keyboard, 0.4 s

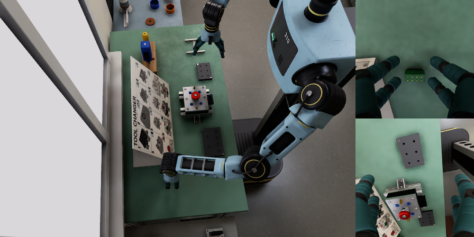R 119 1076 824, -2 99 -14, 99 0 -13, 112, tips 19 -66 131, 19 66 131, -19 66 131, -19 -66 131. L -50 1225 273, 0 100 0, 0 0 -100, 43, tips 19 29 131, 19 -29 131, -19 -30 131, -19 29 131. Base. Camera 2106, -2 91 41, 100 2 0

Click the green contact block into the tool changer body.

L> a1 f9
